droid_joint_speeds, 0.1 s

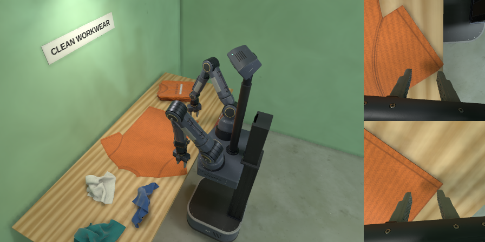R joints -2 37 -25 118 -12 22 42, 382 -304 872, 0 0 -100, -76 -65 0, 45. L joints -11 35 -12 144 -82 13 -16, 261 190 877, 0 0 -100, -99 15 0, 45. Torso joints 580. Base. Camera -171 1073 2184, 32 -66 -68, -90 -43 -1

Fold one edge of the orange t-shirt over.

[0.05, 0.09, 0.02, 0.01, 0.01, -0.11, -0.01, 0.59, 0.01, 0.22, 0.03, -0.01, -0.86, 0.00, 0.80, 0.59, 0.007, 0.000, 0.000, 0.00]
